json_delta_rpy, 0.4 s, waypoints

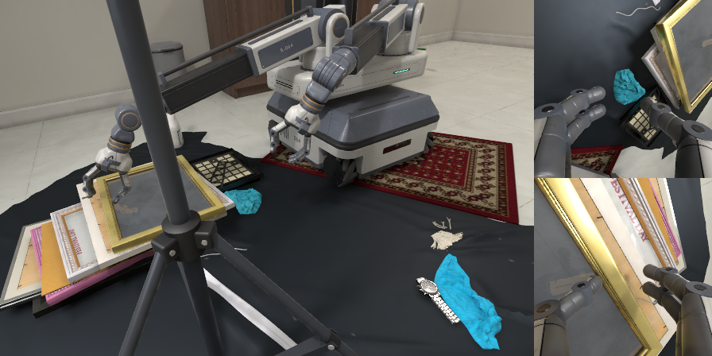R 59 -956 148, 2 -53 -85, -37 -79 48, 47, tips 0 -33 145, 12 31 147, -12 31 147. L 278 -471 233, -28 -40 -88, -53 -69 48, 41, tips 0 29 146, 12 -29 147, -12 -28 147. Camera 959 -868 636, -76 38 -52, 48 88 -6

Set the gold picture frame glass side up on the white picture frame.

{"right": {"position": {"x": -0.6, "y": 2.3, "z": 5.2}, "rotation": {"roll": -0.3, "pitch": 0.1, "yaw": -0.1}, "grip": 0.35, "thumb": {"thumb_x": 0.0, "thumb_y": 3.7, "thumb_z": 0.2}, "index": {"index_x": 0.0, "index_y": -0.1, "index_z": 0.1}, "middle": {"middle_x": 0.0, "middle_y": -0.1, "middle_z": 0.1}}, "left": {"position": {"x": -0.1, "y": -0.1, "z": 0.0}, "thumb": {"thumb_x": 0.0, "thumb_y": -0.4, "thumb_z": -0.5}, "index": {"index_x": 0.0, "index_y": 0.8, "index_z": 0.0}, "middle": {"middle_x": 0.0, "middle_y": -0.3, "middle_z": -0.2}}}
